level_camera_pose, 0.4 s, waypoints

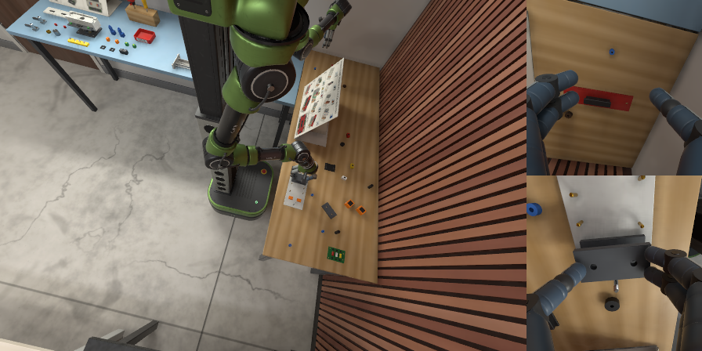R 307 1011 441, 0 100 2, -96 0 26, 59, tips 0 -38 145, 12 38 147, -12 38 147. L 478 862 1294, 0 100 0, 10 0 99, 72, tips 0 45 145, 12 -44 147, -12 -44 147. Base. Camera 1069, 10 91 40, 99 -11 0
R577753360500600502404500526059t500500500i500500500m500500500 L620716574500600500510500599072t500500500i500500500m500500500 B500500500

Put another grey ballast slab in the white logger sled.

R577754360500600502404500526044t500519496i500485498m500485498 L619716573500600500510500599071
